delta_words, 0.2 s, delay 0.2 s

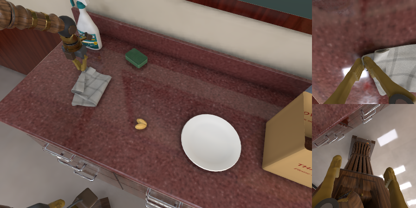R -148 431 -21, 0 100 -1, 39 -1 -92, 100. L -298 665 604, 0 100 0, 95 0 -31, 1. Camera 1574, 5 85 53, 100 -6 0

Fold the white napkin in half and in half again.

R right 0 L left 1 down 5 away 2 tipaway 0 close 1
